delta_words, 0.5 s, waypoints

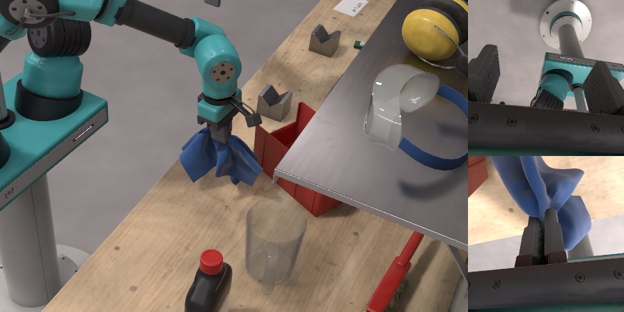R 48 1000 1208, 10 100 0, -56 5 -82, 3. L 39 816 1507, 0 100 0, -50 0 -87, 94. Camera 2061, 5 66 75, 100 -8 0

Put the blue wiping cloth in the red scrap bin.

R right 76 up 82 away 18 tipaway 1 cw 9 tipright 10 close 2 L right 0
